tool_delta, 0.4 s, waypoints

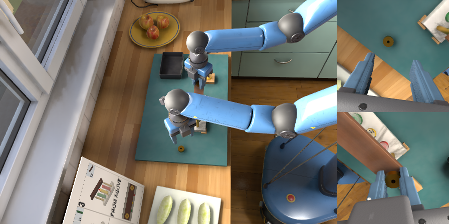R 19 925 696, 0 100 0, -77 0 64, 23. L -53 932 471, 0 100 0, 90 0 43, 56. Camera 1066, -9 85 52, 99 11 0

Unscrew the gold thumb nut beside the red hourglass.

R500500500500500417477 L500500500
